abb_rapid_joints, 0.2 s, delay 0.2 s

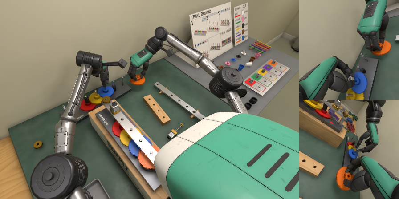R joints 122 34 -88 50 127 -84 -62, 687 -187 83, 1 4 -100, 17 98 5, 17, tips 15 33 125, 24 64 125, 7 66 125, -10 42 58, -22 41 53. L joints 118 10 -74 56 78 -70 13, 725 -28 102, 2 -1 -100, -84 54 -2, 8, tips 15 -32 125, 24 -51 125, 6 -58 126, -10 -43 57, -22 -41 52. Torso joints 83. Base. Camera 201 189 621, 48 -46 -75, -62 -78 8
T_ROB_R: MoveAbsJ [122.3,34.2,-88.1,49.8,127.0,-83.5,-62.3], vmax, fine, tool0;
T_ROB_R: g_MoveTo 17.0;
T_ROB_R: Set_thumb [15.1,32.8,124.8];
T_ROB_R: Set_index [23.6,64.1,125.1];
T_ROB_R: Set_middle [6.6,65.5,125.3];
T_ROB_R: Set_ring [-10.3,42.4,58.0];
T_ROB_R: Set_little [-21.9,40.5,52.7];
T_ROB_L: MoveAbsJ [118.3,10.5,-74.5,55.7,78.0,-70.3,12.9], vmax, fine, tool0;
T_ROB_L: g_MoveTo 7.5;
T_ROB_L: Set_thumb [15.0,-32.0,124.9];
T_ROB_L: Set_index [24.1,-51.3,125.4];
T_ROB_L: Set_middle [6.0,-57.8,125.9];
T_ROB_L: Set_ring [-10.0,-42.6,57.2];
T_ROB_L: Set_little [-21.8,-41.5,51.8];
Set_torso [83.3];
Set_base [0.0,0.0,0.0];

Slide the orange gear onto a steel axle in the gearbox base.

T_ROB_R: g_MoveTo 1.8;
T_ROB_R: Set_thumb [15.3,39.5,123.2];
T_ROB_R: Set_index [23.2,60.5,124.4];
T_ROB_R: Set_middle [5.8,61.6,124.2];
T_ROB_R: Set_ring [-10.5,42.6,57.2];
T_ROB_R: Set_little [-21.5,40.5,52.7];
T_ROB_L: MoveAbsJ [118.6,10.1,-74.8,55.2,77.8,-70.8,12.7], vmax, fine, tool0;
T_ROB_L: g_MoveTo 0.0;
T_ROB_L: Set_thumb [14.0,-40.1,122.8];
T_ROB_L: Set_index [23.7,-50.0,124.9];
T_ROB_L: Set_middle [5.7,-51.3,123.3];
T_ROB_L: Set_ring [-10.1,-42.7,57.3];
T_ROB_L: Set_little [-21.7,-40.5,52.7];
Set_base [-0.1,0.0,0.0];
